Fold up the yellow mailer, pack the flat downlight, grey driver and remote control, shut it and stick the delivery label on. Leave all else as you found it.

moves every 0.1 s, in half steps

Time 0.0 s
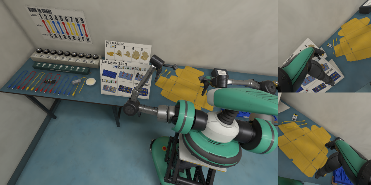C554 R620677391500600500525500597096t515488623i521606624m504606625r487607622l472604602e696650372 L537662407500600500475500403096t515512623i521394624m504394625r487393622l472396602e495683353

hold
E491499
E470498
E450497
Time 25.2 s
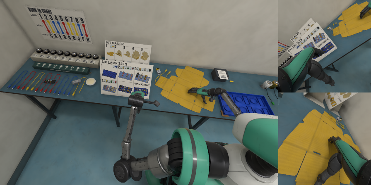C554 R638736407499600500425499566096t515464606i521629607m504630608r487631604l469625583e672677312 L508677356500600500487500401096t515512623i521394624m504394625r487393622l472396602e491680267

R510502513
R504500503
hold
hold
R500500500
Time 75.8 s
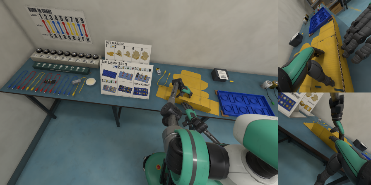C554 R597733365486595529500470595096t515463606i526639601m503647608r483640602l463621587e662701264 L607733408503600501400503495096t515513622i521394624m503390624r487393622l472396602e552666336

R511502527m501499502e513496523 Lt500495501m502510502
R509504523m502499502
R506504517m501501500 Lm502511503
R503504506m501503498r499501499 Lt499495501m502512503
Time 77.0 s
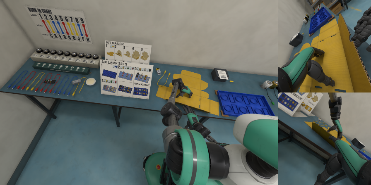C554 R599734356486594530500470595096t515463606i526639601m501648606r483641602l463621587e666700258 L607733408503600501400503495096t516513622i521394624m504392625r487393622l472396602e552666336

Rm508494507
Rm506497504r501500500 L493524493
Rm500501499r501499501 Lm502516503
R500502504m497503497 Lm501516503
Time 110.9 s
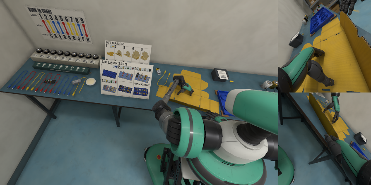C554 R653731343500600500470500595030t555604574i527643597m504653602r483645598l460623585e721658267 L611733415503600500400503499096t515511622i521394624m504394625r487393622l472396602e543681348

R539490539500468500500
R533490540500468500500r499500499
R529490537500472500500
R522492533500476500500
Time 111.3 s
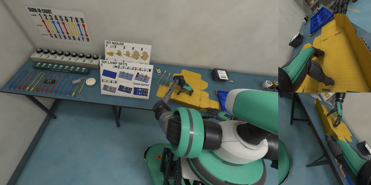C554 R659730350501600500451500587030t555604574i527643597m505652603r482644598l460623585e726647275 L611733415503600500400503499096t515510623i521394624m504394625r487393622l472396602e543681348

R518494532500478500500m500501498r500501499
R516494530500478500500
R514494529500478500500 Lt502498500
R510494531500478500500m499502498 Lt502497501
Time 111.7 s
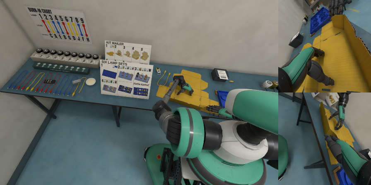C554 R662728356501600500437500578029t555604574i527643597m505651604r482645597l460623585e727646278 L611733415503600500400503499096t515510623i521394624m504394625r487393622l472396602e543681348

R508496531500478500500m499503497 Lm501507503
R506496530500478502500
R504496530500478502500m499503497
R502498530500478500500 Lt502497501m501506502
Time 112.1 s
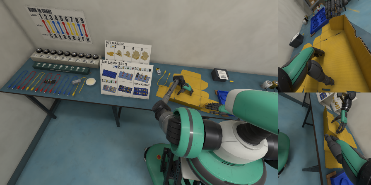C554 R664727363500600500424500565030t555604574i527643597m504653602r482645597l460623585e725651281 L611733415503600500400503499096t515510623i521394624m504394626r487393622l472396602e542681348

R502498528500478500500
R499500526500478500500m500502497 Lt502498500
R497500527500478500500
R495500525500478500500
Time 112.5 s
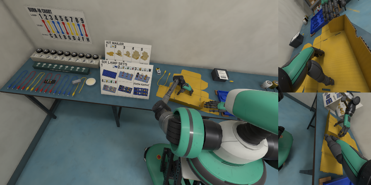C554 R664727368500600501414500552030t555604574i527643597m504654601r482645597l460623585e723657285 L611733415503600500400503499096t515510623i521394624m504394626r487393622l472396602e542681348

R497500525500480500500 Lt502497501m500506501
R499500524498482500500m501501499
R507498525498484500500
R535496524500490500500
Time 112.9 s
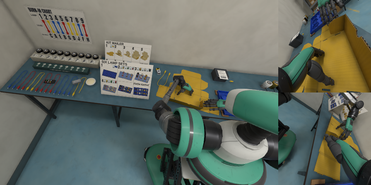C554 R665727373500600500408500540031t555604574i527643597m505654601r482645597l460623585e720662290 L611733415503600500400503500096t515510623i521394624m504394625r487393622l472396602e543681348

R566496524m500501500
R582496524
R577496522m500499501
R548496516m500498502
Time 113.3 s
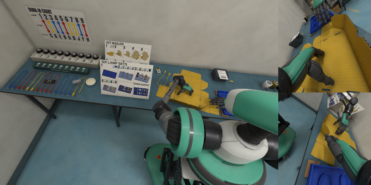C554 R680726377500600501408500540030t555604574i527643597m505654601r482645597l460623585e721660291 L611733415503600500400503500096t515510623i521394624m504394625r487393622l472396602e543681348

Lt502498500
hold
Lt502497501m501505502
Lt502498501
hold
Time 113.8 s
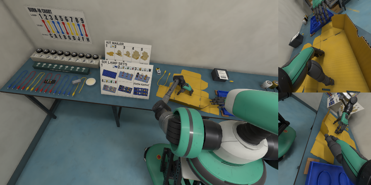C554 R681725377500600501408500540030t555604574i527643597m505653602r482645597l460623585e721660291 L611733415503600500400503499096t515510623i521394624m504394625r487393622l472396602e543681348

Lt502498500
hold
hold
hold
R502502502 Lm500506501
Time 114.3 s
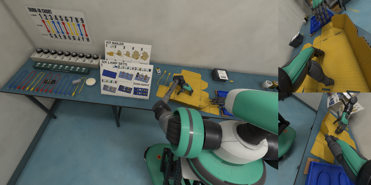C554 R681725377500600501408500540030t555604574i527643597m505653602r482645597l460623585e721660291 L611733415503600500400503499096t516510622i521394624m504393625r487393622l472396602e543681348

hold
hold
hold
hold
hold
Lm500506502
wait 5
Lm501506503
hold
hold
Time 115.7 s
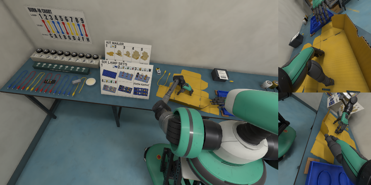C554 R681726377500600501408500540030t555604574i527643597m505653602r482645597l460623585e721660291 L611733415503600500400503500096t516510622i521394624m504393626r487393622l472396602e543681348

R500500502
hold
hold
Lm500506501
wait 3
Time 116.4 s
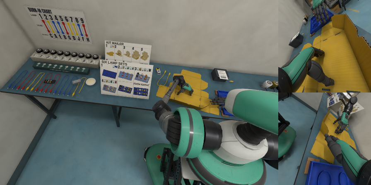C554 R681725377500600501408500540030t555604574i527643597m505653602r482645597l460623585e721660291 L611733415503600500400503500096t515510622i521394624m504394625r487393622l472396602e543681348

hold
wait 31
R505504511500498500500 L495494495
R510506519500494500500 L493468493497498504500
R513506523500494500500 L495452493498492500500t499501501m501504501
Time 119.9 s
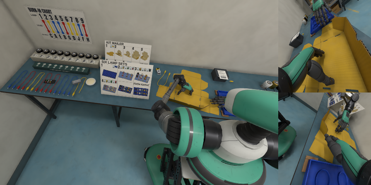C554 R682726380500600501407500537030t555604574i527643597m505653602r482645597l460623585e720662293 L610729415502600499400502498096t517509623i521394624m504399627r487393622l472396602e541681348

R513504521500494500500 L493452489500484498500t498503500m500497499
R512504519500494498500 L492462481502476498500t498503500m500495499
R510504519500494500500 L489468477501470496500
R510506519500494500500 L491474473501468494500
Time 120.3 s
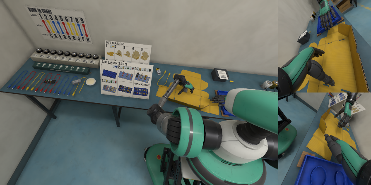C554 R685727384500600500406500533030t555604574i527643597m505653602r482645597l460623585e718664297 L608721411504600501402504480096t515512623i521394624m504395626r487393622l472396602e534684343

R510506519 L491476475501468494500
R510506519500496500500 L491474477501468496500
R510506519500494500500 L489474477501468496500
R510508519500494500500 L491474475501468494500
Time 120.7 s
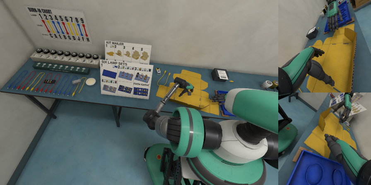C554 R687729388500600500404500530030t555604574i527643597m505653602r482645597l460623585e715666302 L606716406508600504410509457096t515512623i521394624m504394626r487393622l472396602e528689335

R512508519500494498500 L489476473501468494500
R513508521500494498500 L488480471501470496500
R513506521500494500500 L486484471503470496500
R512506519500494500500 L486494468505470495500
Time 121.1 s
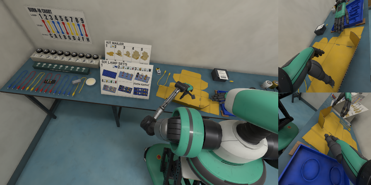C554 R690730392500600500403500525030t555604574i527643597m505653602r482645597l460623585e712668308 L604712400511599508423514438096t515512623i521394624m504394626r487393622l472396602e524692326

R512504519 L485504464507470495500
R512506519500496498500 L485508462507470493500
R510504519502494500500 L485506464507470493500
R510504519500494500500 L485506464507470495500
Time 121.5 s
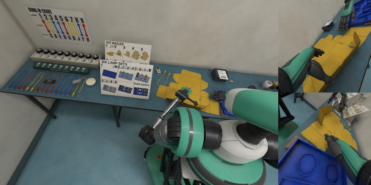C554 R692731396500600500402500522030t555604574i527643597m505653602r482645597l460623585e709668313 L601713393513598516439521423096t515512623i521394624m504394626r487393622l472396602e522696312

R512506519500494500500 L487506463509470495500
R512506519500494500500 L487508463509470495500
R512506519500494500500 L487506463507470495500
R512506519500494498500 L487506463507468495500
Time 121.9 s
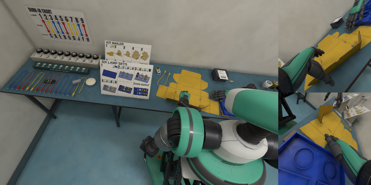C554 R695733400500600500401500517030t555604574i527643597m505653602r482645597l460623585e705667320 L598714385513596525459528413096t515512623i521394624m504394626r487393622l472396602e524698296

R512506519500496498500 L488504467507470495500
L493504479506482497500
hold
hold
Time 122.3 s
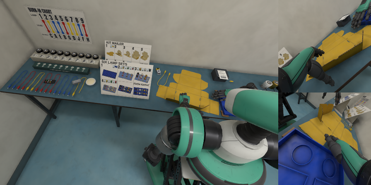C554 R696733402500600500401500516030t555604574i527643597m505653602r482645597l460623585e703666324 L596714382512595530469532410096t515512623i521394624m504394626r487393622l472396602e527698285

L500500500
hold
R500500500
L500506502t500495501i500505501m500505499r500506500l500504502
R500500500500498500500 L503516508t500489501i500511501m500510499r500511500l500508504
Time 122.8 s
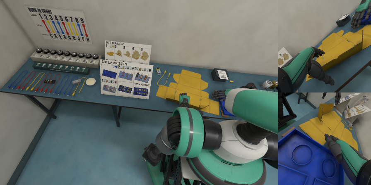C554 R696734402501600500401501516030t555604574i527643597m505653602r482645597l460623585e703666324 L596715382512595530469532410096t515511623i521396625m504396626r488395622l472397603e527698285

L505524511t500489501i500513501m500511500r500512500l500507504
L507524511502500502500t500488500i500512500m500513500r500512500l500505502
L507526509t500488500i500511500m500512500r500512500l501506503
L505526509t500488500i500511500m500512500r500512500l501508503
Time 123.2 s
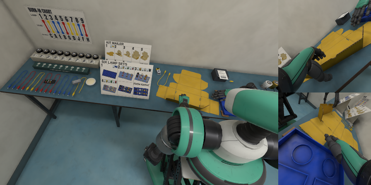C554 R696734402501600500401501515030t555604574i527643597m505653602r482645597l460623585e703666324 L598720384511595530469532411067t515495624i521413626m504412625r488412622l472406607e529699286

L505526511502500500500t500488500i500511500m500512500r500512500l500512502
L506526513t500496500i500501500m500501500r500505500l500511501
L503522510t501482498i500509499m500504499r500505500l500509500
Lt500499500i500504500m500504500l500501500
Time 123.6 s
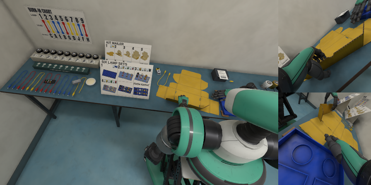C554 R696734402501600500401501515030t555604574i527643597m505653602r482645597l460623585e703666324 L599726387511594531469533411046t515482624i521422625m504420625r488422622l473420609e530699287

Lt500499500i500503500l500503500
Ll500502500
hold
Lt500496500i500505500m500505500r500505500l500503500
Ll500504500
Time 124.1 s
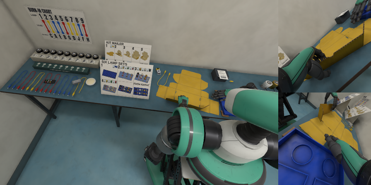C554 R696734402501600500401501515030t555604574i527643597m505653602r482645597l460623585e703666324 L599726387511594531469533411039t515480624i521426626m504426625r488425622l473423609e530699287

Lt500496500i500505500m500505500r500505500l500504500
Lt500496500i500505500m500505500r500505500l500504500
Lt500496500i500505500m500505500r500505500l500505500
Lt500496500i500506500m500505500r500505500l500505500
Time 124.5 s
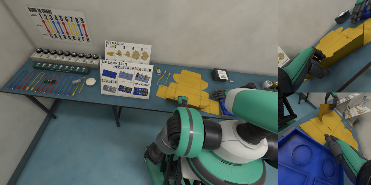C554 R696734402501600500401501515030t555604574i527643597m505653602r482645597l460623585e703666324 L599726387511594531469533411027t515475624i521433626m504433625r488433622l472429609e530699287

Lt500496500i500506500m500505500r500505500l500505500
Lt500496500i500506500m500505500r500505500l500505500
Lt500496500i500506500m500505500r500505500l500505500
Lt499496500i500506500m500505500r500505500l500506500
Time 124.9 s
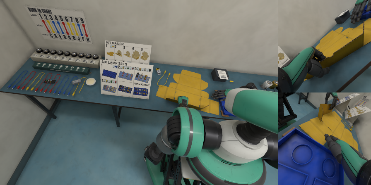C554 R696734402501600500401501515030t555604574i527643597m505653602r482645597l460623585e703666324 L599726387511594531469533411015t516470624i521441626m504439625r488439622l472435609e530699287

Lt499496500i500506500m500505500r500505500l500506500
Lt500495500i500507500m500505500r500505500l500506500
Lt500495500m500505500r500505500l500506500
Lt500495500i500502499m500505500r500505500l500506500
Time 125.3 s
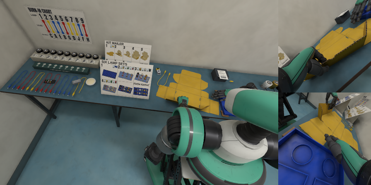C554 R696734402501600500401501515030t555604574i527643597m505653602r482645597l460623585e703666324 L599726387511594531469533411005t515466624i521447626m504445626r488444622l472442610e530699287

Lt500495500i500500499r500504500
Lt501493498i500507498m500501499r500506500l501505500
Lt502480492i499512495m500504497l501505500
Lt504469484i498518491m500507495r501505498
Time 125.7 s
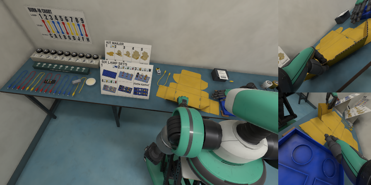C554 R696734402501600500401501515030t555604574i527643597m505653602r482645597l460623585e703666324 L599726387511594531469533411000t515464625i521450626m504448625r487450623l472449610e530699287

Lt504466482i497520491m500507496r501507497
Lm500507497
L500500500t504467483i497521490l500501499
hold
Lr502507497
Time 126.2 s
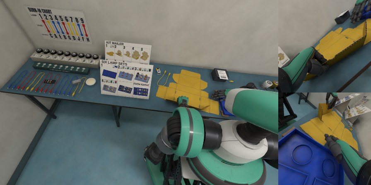C554 R696734402501600500401501515030t555604574i527643597m505653602r482645597l460623585e703666324 L599726387511594531469533411000t515463624i522451625m503450624r487451622l473452609e530699287

L499500492
L497500478498498502500
L498500470494498503500
L498500468494496501500
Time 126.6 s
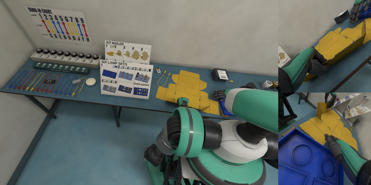C554 R696734402501600500401501515030t555604574i527643597m505653602r482645597l460623585e703666324 L599726384510595531469532411000t515463624i522451625m503450624r487452622l473452609e530699284

L498500468494496501500
L498500468494498503500
L496500468494498503500
L496500468494498501500
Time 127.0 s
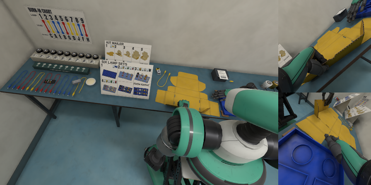C554 R696734402501600500401501515030t555604574i527643597m505653602r482645597l460623585e703666324 L598725377508596527470528409000t516463624i522450625m503451624r487452622l473452609e530698279

L496500466494498501500
L496500468494498503500
L498500468494496503500
L500498472494494503500
